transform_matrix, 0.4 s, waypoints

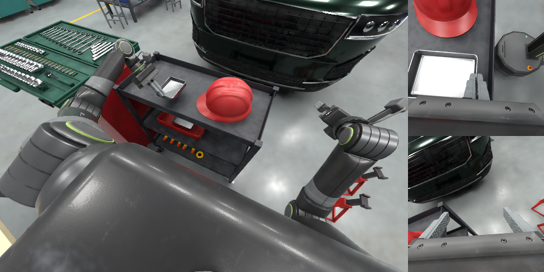R 571 -237 936, 86 -7 -51, -22 -95 -23, 110. L 479 435 841, 1 -60 -80, -100 -2 0, 2. Camera 115 32 1303, 45 22 -86, 44 -90 0
right matrix: 0.467 -0.217 0.857 0.571 -0.307 -0.949 -0.073 -0.237 0.829 -0.229 -0.510 0.936; gripper: 0.110
left matrix: 0.017 -1.000 0.008 0.479 -0.799 -0.018 -0.602 0.435 0.602 0.004 -0.799 0.841; gripper: 0.002

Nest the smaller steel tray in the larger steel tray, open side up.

right matrix: 0.467 -0.216 0.857 0.571 -0.307 -0.949 -0.072 -0.237 0.829 -0.229 -0.510 0.936
left matrix: -0.312 -0.934 -0.174 0.393 -0.711 0.351 -0.609 0.416 0.630 -0.067 -0.774 0.858; gripper: 0.000
